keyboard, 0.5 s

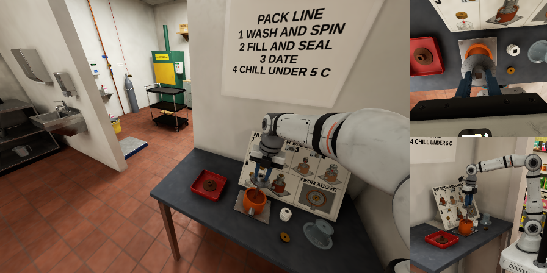R 224 408 390, 0 100 0, 89 0 -46, 27. Base. Camera 609, 0 51 86, 100 0 0

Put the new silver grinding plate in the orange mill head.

> a1 f9 s1 x27
